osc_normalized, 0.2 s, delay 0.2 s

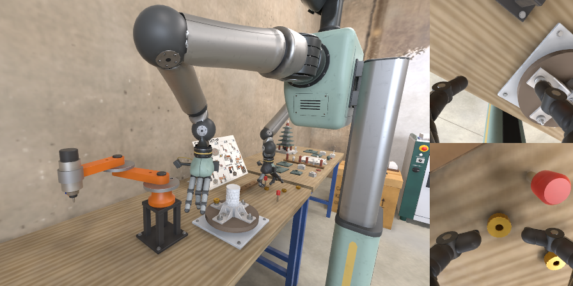R 343 -281 26, -2 -5 -100, -34 -94 5, 39, tips 0 -29 129, 23 102 129, 0 28 131, -23 102 129. L 304 330 180, 0 0 -100, 52 -85 0, 74, tips 0 47 145, 23 -101 131, 0 -45 146, -23 -101 131. Base. Camera -130 804 496, 62 -76 -19, -77 -64 4

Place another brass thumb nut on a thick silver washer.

[-0.002, -0.002, -0.030, 0.000, 0.000, 0.000, 0.38, 0.000, 0.000, 0.000, 0.000, 0.000, 0.000, 0.000, 0.000, 0.000, 0.000, 0.000, 0.000, 0.000, 0.000, 0.000, 0.000, 0.000, 0.000, -0.19, 0.000, 0.000, 0.000, 0.000, 0.000, 0.000, 0.000, 0.000, 0.000, 0.000, 0.000, 0.000, 0.000, 0.000, 0.000]
